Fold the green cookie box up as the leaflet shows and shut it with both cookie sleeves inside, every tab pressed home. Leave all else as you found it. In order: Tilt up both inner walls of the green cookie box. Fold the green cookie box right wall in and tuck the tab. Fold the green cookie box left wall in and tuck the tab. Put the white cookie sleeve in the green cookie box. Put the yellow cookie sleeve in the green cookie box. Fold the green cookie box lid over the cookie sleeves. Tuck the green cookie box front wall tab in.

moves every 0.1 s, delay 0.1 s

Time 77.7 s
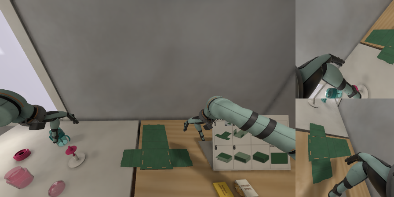C529 R559607337512598482445522581080t513490603i518589604m503590605e614570271 L417581322501600501487501401081t513510603i518411604m503410605e367555243

R500508502t500505501i500495501m500495500 L511512505499503501500t500495501i500505501m500505500e502509515
R501519506t500504501i500494501m500495500 L524528512497507501500t500496501i500506501m500505500e505496522
R502525509t500506501i500494501m500495500 L529536516497508501500t500494501i500506501m500505500e507498528
R503526510i500498500m500499500e496508502 L529536517497508501500i500502500m500501500e509518533
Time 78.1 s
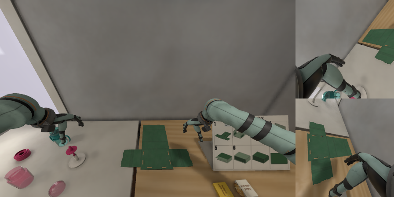C529 R559611339512598482445522581079t513493604i518584605m503586605e613573272 L422588325499600498482498402079t513507604i518416605m503415605e369559250

R502526509t500517502i500490502m500495501e493517502 L529535517497509501500t500483502i500509502m500505501e513536537
R501525508t500501500i500499500m500499500 L530535517497509501500t500499500i500501500m500501500e517543537
R501526508t500514501i500491501m500494500 L530534516498509501500t500486501i500509501m500506500
R501526508t500494499i500504499m500500499 L528535516498509501500t500506499i500496499m500500499
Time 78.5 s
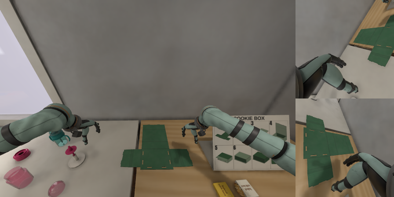C529 R560625343512598482445522581064t513503606i518578606m504581606e609581273 L435606333496600492469491405064t513497606i518422606m504419606e376574268

R502526507i500504499 L527536516497509501500i500496499
R503524508501499500500m500501500 L528537516497509501500i500495499
R502525508 L528537517498508501500
R501525507 L528536518498508501500
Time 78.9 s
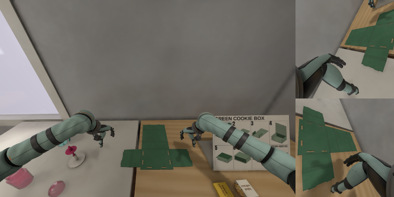C529 R560635347512598482444522580069t513499605i518580606m504581605e606586273 L446620340493599488458486410069t513501605i518420606m504419605e384585276

R500524504 L528537517497509501500
R500522503 L529540516497508501500
R500518501 L524540513499507501500
R500515499 L517537510500505500500
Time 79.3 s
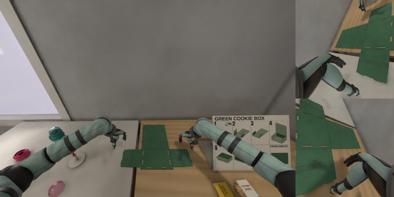C529 R560646350512598482444522580070t513498605i518581605m504580605e601592274 L458637348490598484447481417070t513502605i518419606m504419605e398596284

R499512498 L509532504500503500500
R500511499 L503527499e512517496
R500508499 L501519498
R499506498 L500511498
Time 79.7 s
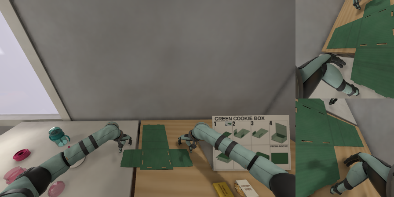C529 R560653350512598482444521580070t513498605i518581605m504580605e599595274 L463652350488598483443480421070t513502605i518419606m504419605e405604285

R499503498
hold
Rm500501500 L500499499
hold
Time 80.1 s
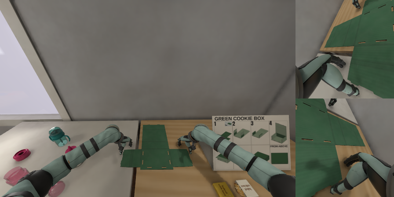C529 R560655350512598483444521580070t513498605i518581605m503580605e599596274 L463655350488598484443480420070t513502605i518419606m504419605e406605284

hold
hold
L500498499
L500497498
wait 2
R500499496 L499501499
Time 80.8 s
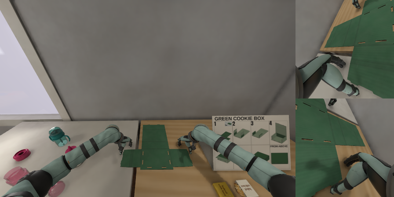C529 R560655350512598483444521580070t513498605i518581605m503580605e599596274 L463655350488598484443480420070t513502605i518419606m504419605e406605284

R499500493m500502501 L499503497499500500500
R499500490 L499502493
R500499488 L499501489m500501501
R502500484499498500500m501499500 L499501487499504500500
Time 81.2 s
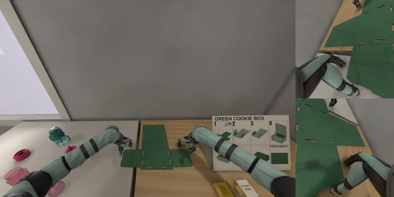C529 R560655347512598483444521580071t513498605i518581605m503583605e601596271 L463656349489598484443480420071t513502605i517418605m503418604e405606283

R503501480499495500500m501498500 L499501486499508500500
R504501475499493500500m501497500 L500501483499512500500
R505501471499492500500 L500502480499515500500m501502501
R505501467499491500500 L500501478499517501500m501502501
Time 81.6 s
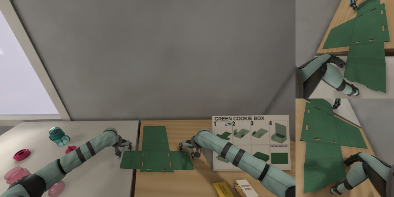C529 R561655340513598484440520577071t513498605i518581605m503582605e606597267 L463656344487598485435481427071t513502605i518419605m503418605e402606280

R505501464499490500500i500499500m501498500 L500501477499519501500m501502501
R506501464498490500500 L500501478499518501500
R506501466498490499500 L500501479498517500500
R506501470498491499500m500499501 L500501481498516500500m501501501
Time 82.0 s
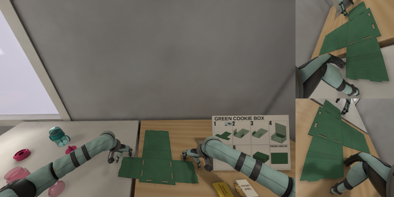C529 R563655326515598486429520568070t513498605i517581605m504581605e615596258 L463656335484598490418481446070t513502605i518419605m503420605e398605278

R506501473498493500500 L501501484499514501500
R505501478499494500500 L502502488499511501500
R503500484499495500500m500499501 L501501491499508500500m502499500
R504495492502495503500 L500496496500507496500m502498500
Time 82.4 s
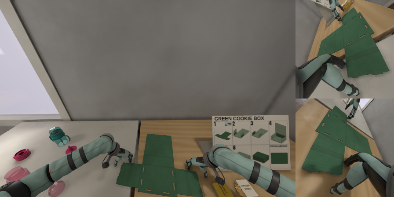C529 R565655315516598488422520560070t513498605i517581605m504581605e620594251 L463656329482598493409481464069t513502605i518419605m503422606e396605276

R504489498504494508500 L499491500502507491500m502497500
R502488498505493510500 L498489498502507489500m500498500
R499492494505492510500m500501499 L498492494502507489500m499499500
R498495491504492510500 L498494491501507488500
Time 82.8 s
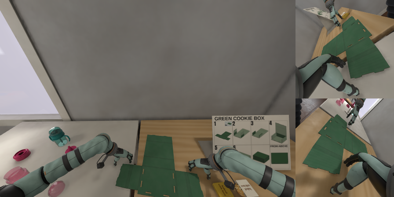C529 R566652313507600494416509553070t513498605i518581605m504580606e623593245 L463653328492600497404492473070t513502605i518419605m505419606e393605273

R498496490504492511500 L499494490501508488500
R498496490504492511500 L499495490501508489500
R498496491504492511500 L499496490501508489500
R498497490504492511500 L499496490501508489500
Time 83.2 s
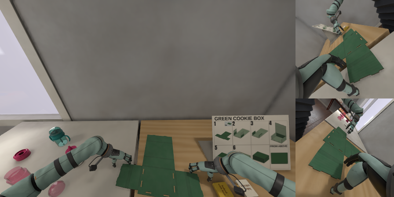C529 R564651309489599502409490541070t513498605i518581605m504581605e625596238 L463651324512599498402511486070t513502605i518419605m504419606e390607266

R498497490504492511500 L499497490500508489500
R498497490503492510500 L500497491500508488500
R498497491503492510500 L500496491501508488500
R498496491504492511500 L499496491501508489500
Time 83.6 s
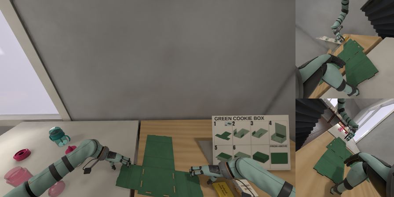C529 R563650306475597505408475530070t513498605i518581605m504581605e625599234 L464650321527596497404527497070t513502605i518419605m504419606e390609263

R498496491504492511500 L499496491501508489500
R498496491504492511500 L499497490501508489500
R498497491504493510500 L500497491501507490500
R499498494502495506500 L500498494500505494500
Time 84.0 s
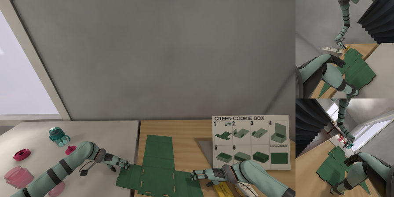C529 R562648303459591507411458517070t513498605i518581605m504581605e623604230 L464648317542590494410543509070t513502605i518419605m504419606e391612260

hold
R499498499500500500500
hold
hold
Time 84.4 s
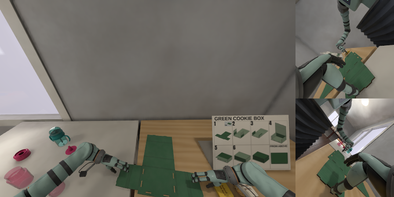C529 R561648301454588507412453512070t513498605i518581605m504581605e622605230 L464648315547588493413547513070t513502605i518419605m504419606e391613260

R500499499
hold
hold
R499499499
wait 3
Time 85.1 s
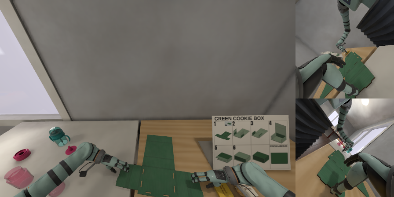C529 R561648301454589507412453513070t513498605i518581605m504581605e622605230 L464648315547588492413547513070t513502605i518419605m504419606e391613260

R498505504 L501505503
R496510508500499500500 L502510505500499500500
R496509506 L502510504
R497507501 L502507501
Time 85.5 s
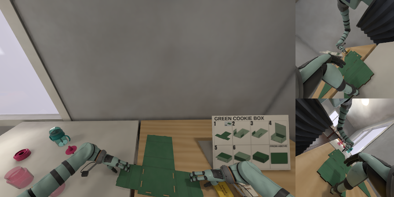C529 R560652304454588506412453512070t513498605i518581605m504581605e619608232 L465652317547588493413547512070t513502605i518419605m504419606e394615261

R498504499 L502504498
R498502498 L502502497
hold
R498502499
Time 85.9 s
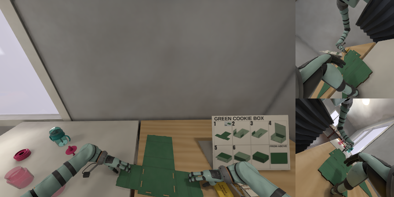C529 R560653304454589506412454512070t512498605i518581605m504581605e619608233 L466653317546588493413547512071t511503605i518419605m504419606e394616261

hold
Lt502499500
Lt502499500
R497501500t502501500 L502501499
R495500500 L505500499
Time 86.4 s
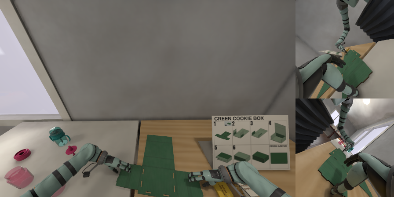C529 R560653304455589506412454512071t512497605i518581605m504581605e619608233 L466653317546589493412546512071t512503604i518419605m504419606e394616261

R494500500 L506500498t502498500
R494500500 L505500498t502498500
R494500499 L505500498
R495500499 L505500498
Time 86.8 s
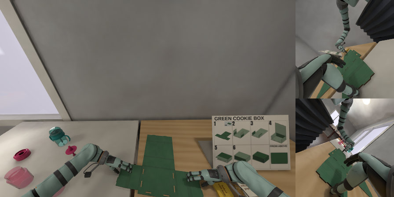C529 R558653304455589506412454512071t513497604i518581605m504581605e619609233 L467653317546589493412547512070t513502604i518419605m504419606e395616261

R495500500 L505500498
R494500500t500502500 L506499498
R495500500 L506500498t500498501
R495500500 L505500499
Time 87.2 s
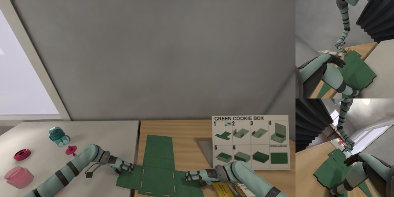C529 R556653305455589506412454512073t514495604i518581605m504581605e618609234 L469653317546588493412547512071t514503604i518419605m504419606e396616262

Rt499505501
Rt499505501 Lt499495501
Rt499506501 Lt499494501
Rt499507501 Lt499493502
hold
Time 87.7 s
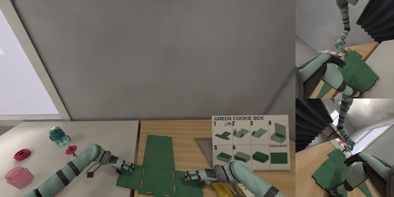C529 R555652305455589506412454512073t513495604i518581605m504581605e618609235 L470652317546589493412546512074t514506604i518419605m504419606e396617262

R497501499t499508501 L503501498t498492501
R496501500 L505501498t498491501
R495501500t499509501 L505502499
R495502500 L504502499t498488501
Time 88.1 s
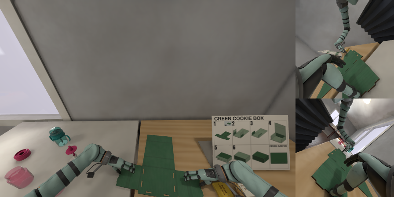C529 R554652305455589506412455512074t513494604i518581605m504581605e618609235 L471652317545589493412546512076t513508604i518419605m504419606e396617262

R495502500t499511502 L504502499t498486502
Rt499512502 Lt498484502
Rt499514502 Lt498483502
Rt499515502 Lt498482502
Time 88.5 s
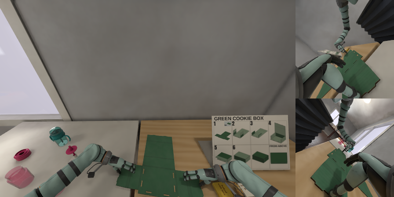C529 R554652305456589506411455512076t513492603i518581605m504581605e618609235 L471652317545589493412545512077t513508603i518419605m504419606e396617263

R497501500t499517502 Lt498481502
R497499500t499518502 L504499499t498480502
R496496499t499519502 L504496499t498479501
R495493499t499520502 L505493499t499478501
R495490499t500521502 L505491497t500477501
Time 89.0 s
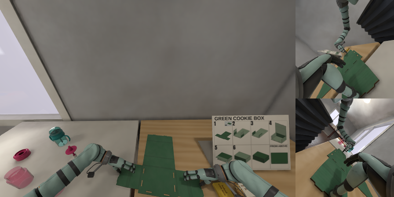C529 R554651304456589506412455512077t512491603i518581605m504581605e618609234 L471651316545589493412545512075t511507603i518419605m504419606e396616262

Rt500524502 L505493497t501477501
R495497499t500525502 Lt502477501
Rt501526502 Lt502477501
Rt502527501 Lt503477501
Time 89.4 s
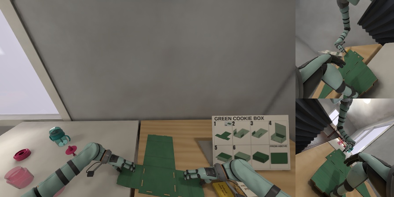C529 R554650305456589506411455512077t511491603i518581605m504581605e619608235 L472650317545589493412545512074t510506604i518419605m504419606e395616262

R495499500t502528501 L504499498t503476501
R494495499t502529501 L505495497t503476501
R493491499 L505491497
R492489499t502528501 L506489497t504475501
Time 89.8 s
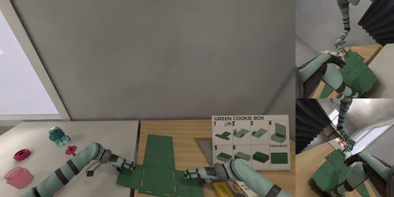C529 R554648305456590506411456512074t511494604i518581605m504581605e619608235 L472648316545589493412545512074t511506604i518419605m504419606e395615262

R490489499t503528501 L508489497
R489490500 L510490497t505476501
R488491500 L511491497
R486493500 L513493497
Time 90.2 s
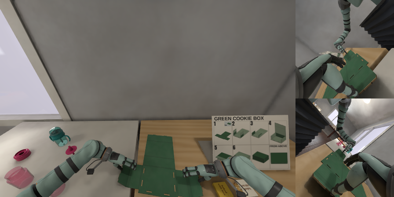C529 R552643305456590506411456512070t511498605i518581605m504581605e620606236 L474643316545589494412545512070t511502604i518419605m504419606e394614264

R485496500e497502506 L514495497t505481501
R485499500t504510500 L513497497t506488501
R487496501t501491500 L513496498t503503501
R488495500t499481500 L512496497t499515500
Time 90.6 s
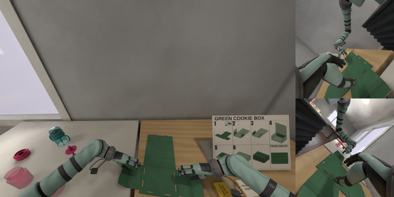C529 R546641305455589506412454512049t514519605i518581605m504581605e620605237 L479641315546589493412546512052t516483606i518419605m504419606e396614265

R488497499t499481499 L511498496t497517499
R492498499t499487499 L506499497
L502499499500500499500t498507499
hold
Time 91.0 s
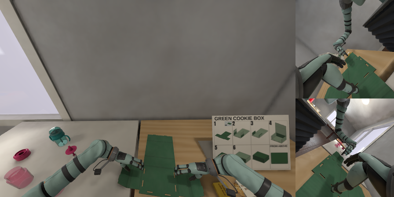C529 R542641306454589506412454512068t513500605i518581605m504581605e618606240 L483641314547588493413547512068t513500605i518419605m504419606e398615266

hold
Rt509505500i500501501m500507500
Rt520518499i501516495m500517498
Rt519523499i503521492m500522495
Rt516518498m500522493
